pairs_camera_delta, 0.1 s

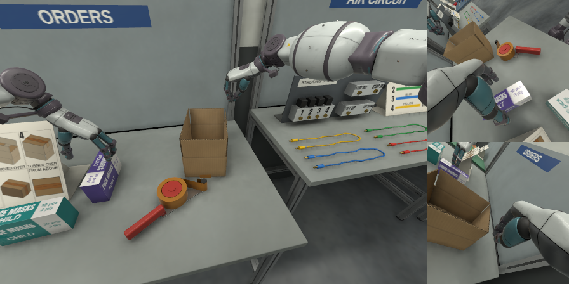R 89 -201 756, -13 63 76, -96 -27 7, 0, tips 21 55 152, 30 66 154, 6 61 153. L -435 47 583, -17 79 59, -97 -3 -24, 101, tips 21 3 153, 30 -118 155, 5 -119 154. Base. Head 0 38. Camera 564, 0 -79 -62

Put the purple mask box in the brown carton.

R: position x=+0 y=+0 z=+0 thumb thumb_x=+4 thumb_y=+21 thumb_z=-9 index index_x=-1 index_y=-14 index_z=-6 middle middle_x=+1 middle_y=-4 middle_z=-2 | L: position x=+0 y=+1 z=+1 grip=-1 thumb thumb_x=+0 thumb_y=-1 thumb_z=+0 index index_x=+0 index_y=+1 index_z=+0 middle middle_x=+0 middle_y=+1 middle_z=+0 | base forward=+0 left=+0 turn_left=+0.0 | head pan=+0.1 tilt=+0.0
